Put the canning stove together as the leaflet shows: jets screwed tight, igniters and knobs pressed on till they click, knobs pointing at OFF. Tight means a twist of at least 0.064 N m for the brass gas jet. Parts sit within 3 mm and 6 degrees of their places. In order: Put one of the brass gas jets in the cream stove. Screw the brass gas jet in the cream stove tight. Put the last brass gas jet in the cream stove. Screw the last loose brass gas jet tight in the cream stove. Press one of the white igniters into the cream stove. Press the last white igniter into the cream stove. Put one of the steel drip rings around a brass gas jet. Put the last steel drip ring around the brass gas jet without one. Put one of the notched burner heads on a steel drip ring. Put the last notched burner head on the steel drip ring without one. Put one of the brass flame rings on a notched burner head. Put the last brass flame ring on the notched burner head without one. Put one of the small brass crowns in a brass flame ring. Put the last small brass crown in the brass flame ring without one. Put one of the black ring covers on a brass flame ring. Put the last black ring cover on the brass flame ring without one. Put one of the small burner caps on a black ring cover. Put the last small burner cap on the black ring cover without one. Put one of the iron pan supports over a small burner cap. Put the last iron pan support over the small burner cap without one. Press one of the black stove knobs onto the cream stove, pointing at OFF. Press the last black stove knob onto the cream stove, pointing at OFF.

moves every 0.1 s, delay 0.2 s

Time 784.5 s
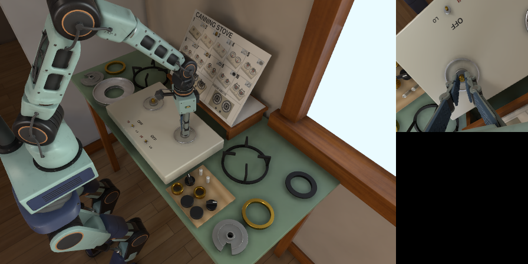C549 R489697430500600500471500596014e436567393

R500500500500524500500
R500500500500546500500
R500500500500555500500
R500500500500557500500
R500500500500557500500
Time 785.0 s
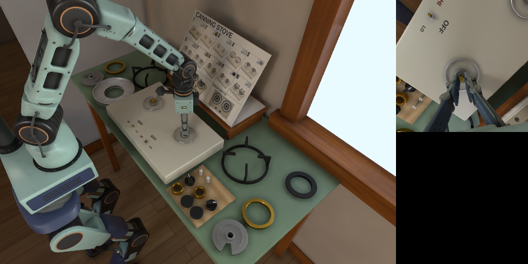C549 R489697430500600500516500599013e435566397

R500501500500556500500
R500501500500557500500
R500501500499558500500
R500501500499557500500
R500501500500558500500
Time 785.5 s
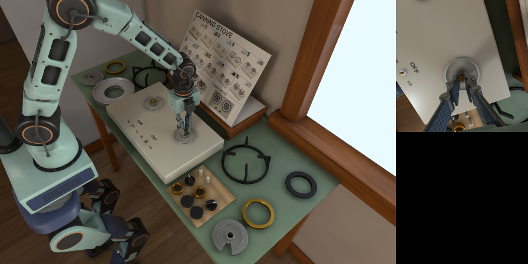C549 R489697430500600500595500533013e432565404

R500501500500557500500
R500501500499557500500
R500501500499557500500
R500501500500558500500
R500501500500557499500
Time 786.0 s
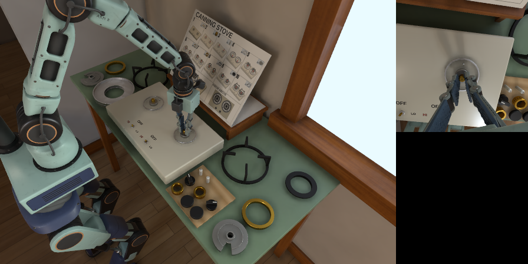C549 R489697430500600500580500441013e430565409

R500501500500558500500e493503517
R501500500500558500500
R501500499499556500500
R501500499499556500500
R501500499499557500500
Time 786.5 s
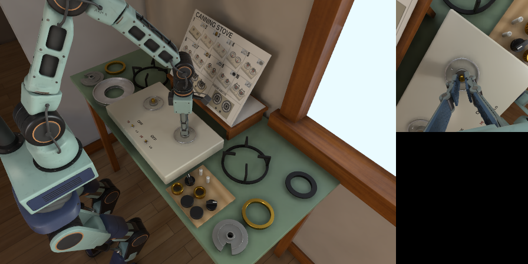C549 R489697430500600500485500401013e426567417

R501500499499558500500
R501500499499558500500
R501500499499557500500
R500500499499558500500
R500500499499557500500
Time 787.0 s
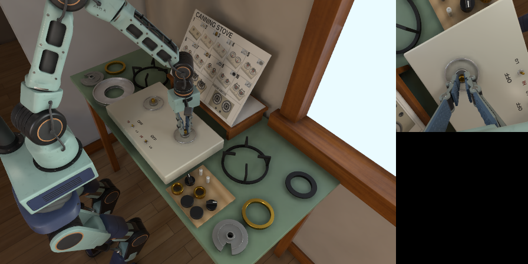C549 R489697430500600500403500476013e423569427

R500500499499557500500
R500500499499557500500
R500500499499557500500
R500500499499557500500
R500500499499553500500
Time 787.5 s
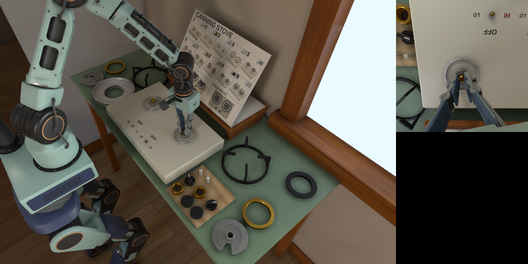C549 R489697430500600500433500574013e420574437

R500500499499533500500
hold
hold
R500500499500500500500
hold
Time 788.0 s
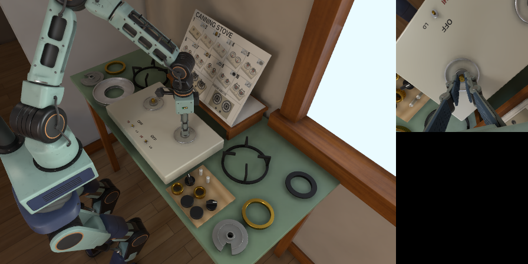C549 R489697430500600500489500599013e418577442

R500500499499500500515
R500500499499500500508
hold
hold
R500500501500495500500
R500499501500476500500
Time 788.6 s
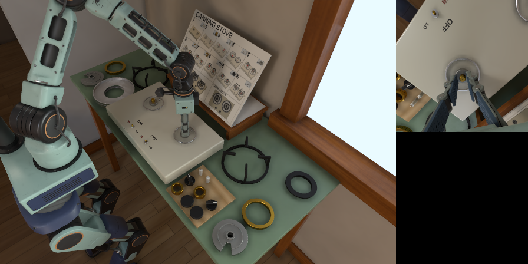C549 R489697430500600499490501599022e418577442

R500499500500455500500
R500499500501445500500
R500500500500443500500
R500500500500443500500
R500500500500444501500
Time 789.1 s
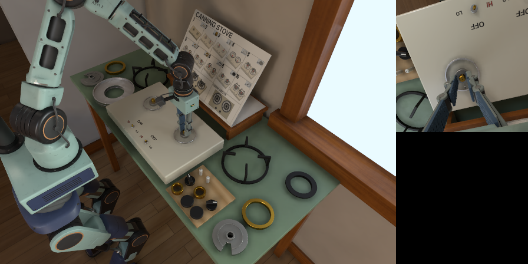C549 R489696430500600500430500571022e419573436

R500500499500444501500
R501500500500443500500
R500500500500443500500
R500500500500444500500
R500500500501443500500e505496487
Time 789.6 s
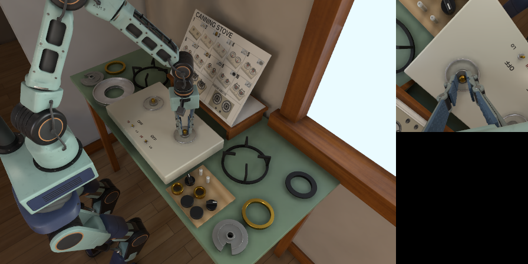C549 R489697430500600499407500463022e424568424

R499499500501443501500
R499500500500444500500
R500500500500443500500
R500500500500444500500
R500500500500444500500
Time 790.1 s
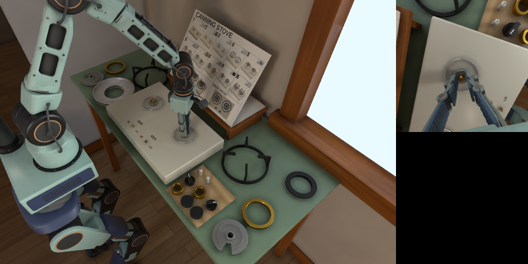C549 R489697430500600500478500402022e426567418

R500500500500443500500
R501500500500444500500
R501500500500444500500
R500500500500443500500
R500500500500443500500
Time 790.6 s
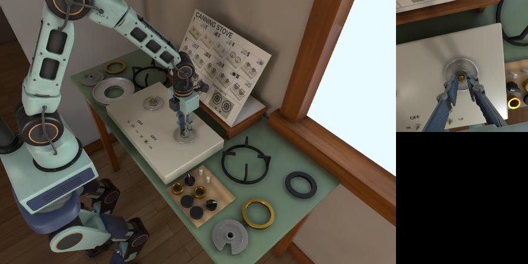C549 R489697430500600500581500442022e429565409

R500500500500443501500
R500500500500443501500
R500501500500444500500
R499500500500443500500
R499500500500443500500
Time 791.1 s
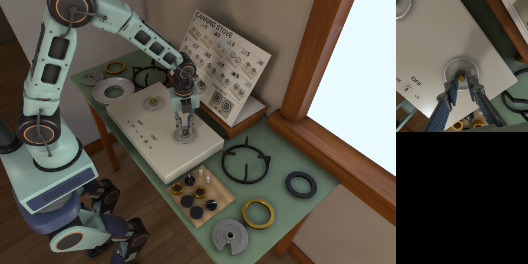C549 R489697430500600500594500534022e432565404

R500500500500444500500
R500500500500444500500
R500500500500444500500
R500500500500445500500
R500500500500449501500
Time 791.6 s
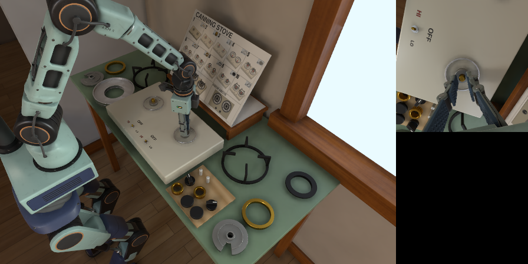C549 R489697430500600499505501600022e435566395

R499501500500453501500e511506477
R500500500501464500478e513508471
R501499499501483500500
hold
R500500500500500500500
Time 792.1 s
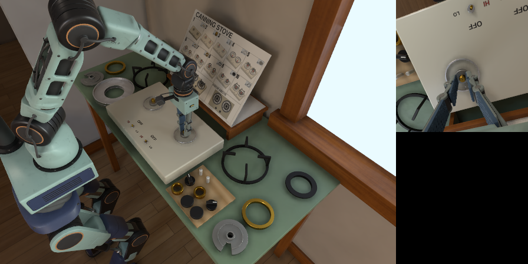C549 R489697430500600500438500579016e440569385

hold
hold
R501500500500511500500e502501497
R501500500500534500500e500500501
R501501500500552500500
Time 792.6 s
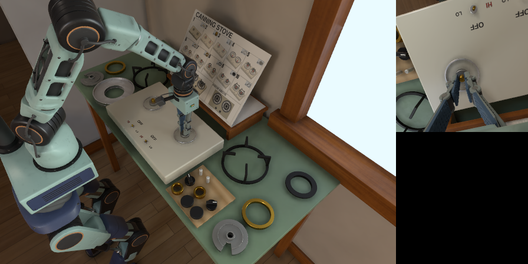C549 R489697430500600500439500580013e440569385

R501501500499558500500
R501501499499559500500
R501501499499559499500
R501501499499559499500
R501501499499559500500
